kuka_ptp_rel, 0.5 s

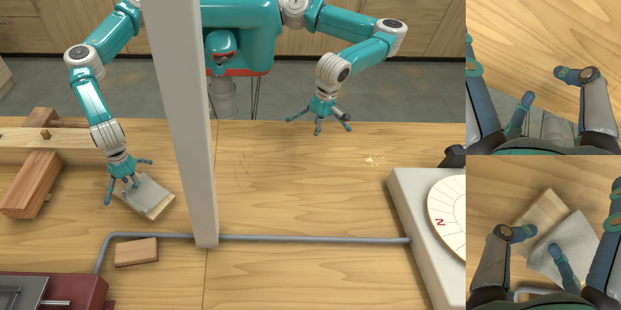R joints 76 40 -73 59 86 -82 -25, 590 -255 887, 0 0 -100, 53 85 0, 24, tips 0 -19 123, 91 0 112, 0 18 123, -90 0 114. L joints 62 74 -53 113 -90 94 39, 421 332 979, 0 1 -100, 97 -22 0, 38, tips 0 26 123, 96 0 109, 0 -26 123, -95 0 110. Torso joints 452. Camera 1118 84 1642, -65 -2 -76, -3 100 0

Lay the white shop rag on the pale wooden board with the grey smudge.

R: PTP_REL {A1 1.38, A2 1.78, A3 0.94, A4 2.35, A5 0.66, A6 -2.23, A7 0.91}
R: GRIP(57.2)
R: SET_thumb({thumb_x 0.0, thumb_y -13.4, thumb_z 0.1})
R: SET_index({index_x 2.8, index_y 0.0, index_z -2.3})
R: SET_middle({middle_x 0.0, middle_y 13.2, middle_z -0.1})
R: SET_ring({ring_x -2.7, ring_y 0.0, ring_z -2.2})
L: GRIP(38.6)
